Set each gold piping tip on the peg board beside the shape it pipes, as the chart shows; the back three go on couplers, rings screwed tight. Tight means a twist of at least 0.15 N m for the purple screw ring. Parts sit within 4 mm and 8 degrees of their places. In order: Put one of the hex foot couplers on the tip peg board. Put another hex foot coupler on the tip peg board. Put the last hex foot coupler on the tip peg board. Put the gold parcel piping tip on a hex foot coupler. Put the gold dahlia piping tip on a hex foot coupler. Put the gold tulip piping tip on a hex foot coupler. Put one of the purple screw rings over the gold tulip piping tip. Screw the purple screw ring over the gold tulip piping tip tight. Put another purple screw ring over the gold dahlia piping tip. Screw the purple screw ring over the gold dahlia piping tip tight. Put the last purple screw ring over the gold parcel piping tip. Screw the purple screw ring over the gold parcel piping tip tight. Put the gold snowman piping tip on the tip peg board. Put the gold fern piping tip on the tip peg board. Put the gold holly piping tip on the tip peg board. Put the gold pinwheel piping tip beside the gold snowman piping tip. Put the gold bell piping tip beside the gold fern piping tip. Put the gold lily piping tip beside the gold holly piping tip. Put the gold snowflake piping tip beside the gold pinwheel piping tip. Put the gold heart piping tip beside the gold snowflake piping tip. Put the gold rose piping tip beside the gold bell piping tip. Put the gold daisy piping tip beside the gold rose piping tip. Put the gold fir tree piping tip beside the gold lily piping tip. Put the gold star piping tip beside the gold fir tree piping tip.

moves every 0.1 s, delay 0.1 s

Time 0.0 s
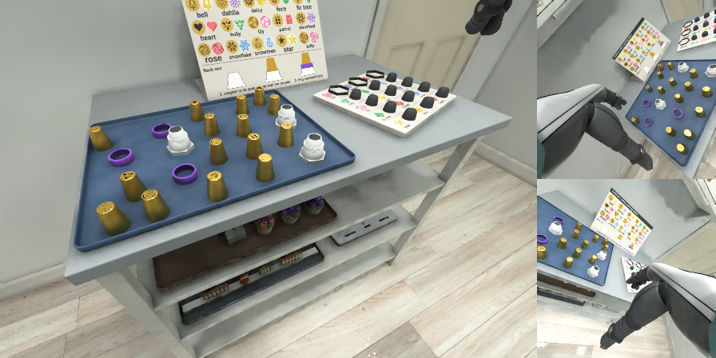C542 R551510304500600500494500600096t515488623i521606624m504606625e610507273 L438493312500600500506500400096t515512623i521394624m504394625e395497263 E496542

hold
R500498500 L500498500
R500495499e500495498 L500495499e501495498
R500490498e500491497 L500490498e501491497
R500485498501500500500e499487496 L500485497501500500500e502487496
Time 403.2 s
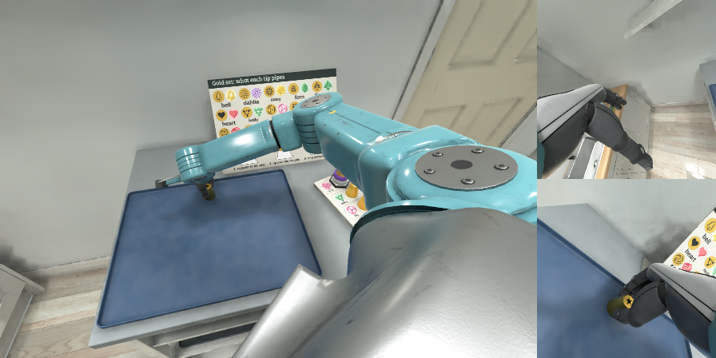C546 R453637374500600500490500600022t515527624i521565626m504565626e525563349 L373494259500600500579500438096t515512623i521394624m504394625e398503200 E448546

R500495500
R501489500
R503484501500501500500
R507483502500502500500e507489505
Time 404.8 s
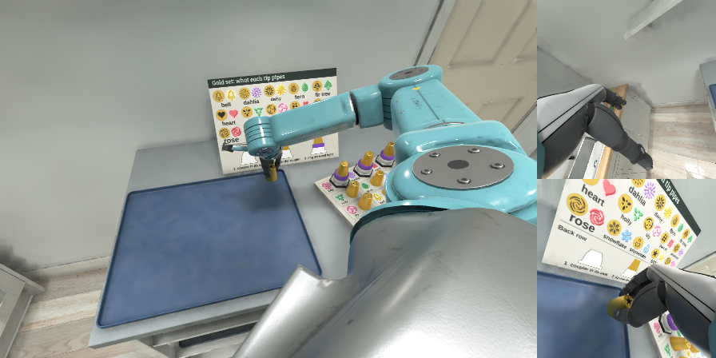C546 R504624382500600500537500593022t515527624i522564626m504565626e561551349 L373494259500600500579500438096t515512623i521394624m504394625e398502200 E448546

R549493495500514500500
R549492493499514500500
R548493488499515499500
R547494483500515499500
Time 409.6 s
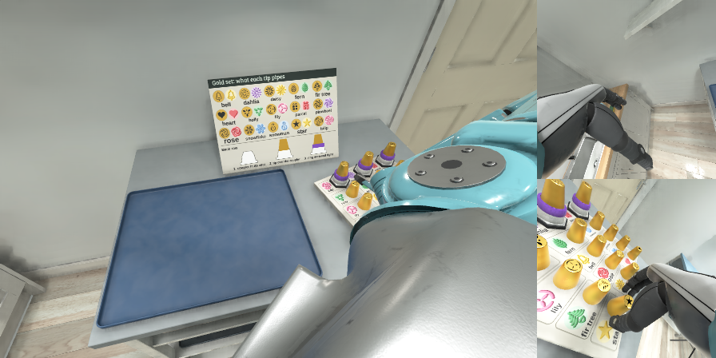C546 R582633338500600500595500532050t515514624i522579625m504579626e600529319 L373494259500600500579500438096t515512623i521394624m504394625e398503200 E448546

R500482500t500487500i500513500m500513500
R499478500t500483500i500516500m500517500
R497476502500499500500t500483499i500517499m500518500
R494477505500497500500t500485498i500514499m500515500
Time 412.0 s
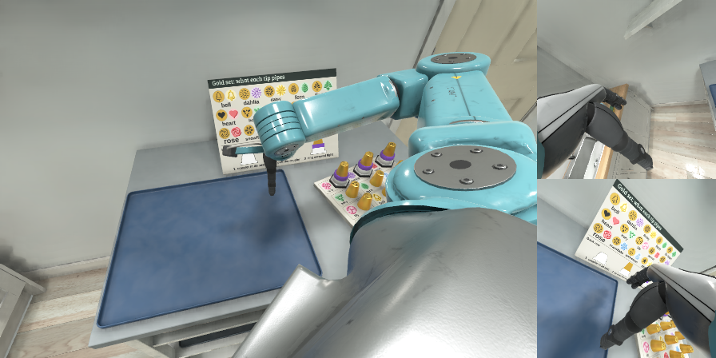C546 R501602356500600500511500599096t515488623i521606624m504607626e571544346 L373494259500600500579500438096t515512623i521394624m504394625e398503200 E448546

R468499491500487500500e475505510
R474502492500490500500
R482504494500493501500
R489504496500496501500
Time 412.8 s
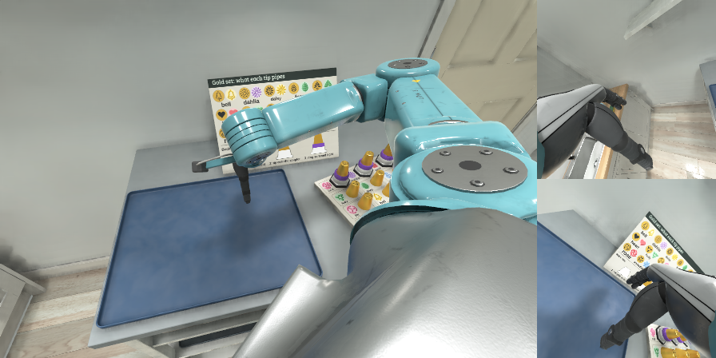C546 R487603351501600500490500600096t515488623i521606624m504607626e558548351 L373494259500600500579500438096t515512623i521394624m504394625e398502200 E448546

hold
hold
hold
hold
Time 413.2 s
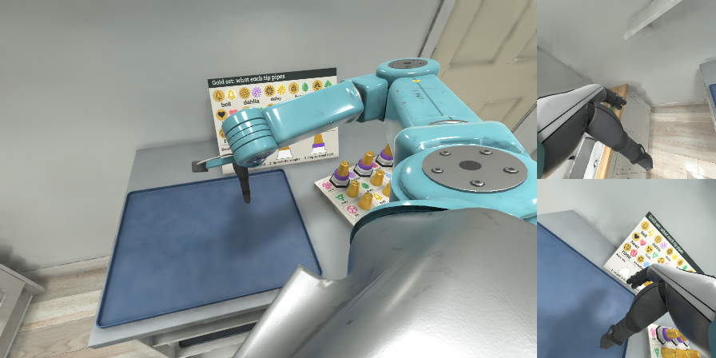C546 R487603351500600500490500600096t515488623i521606624m504607626e558548351 L373494259500600500579500438096t515512623i521394624m504394625e398502200 E448546

hold
hold
hold
hold
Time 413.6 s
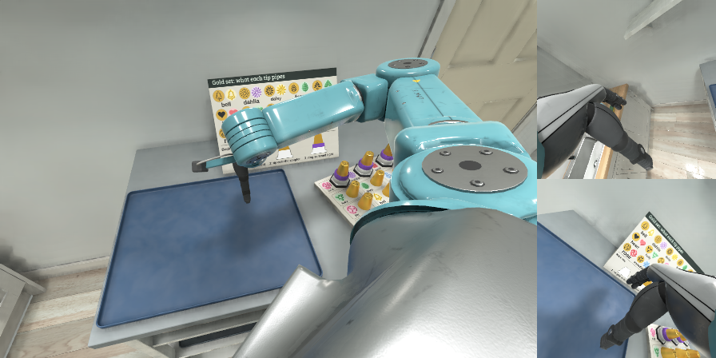C546 R487603351500600500490500600096t515488623i521606624m504607626e558548351 L373494259500600500579500438096t515512623i521394624m504394625e398502200 E448546

done
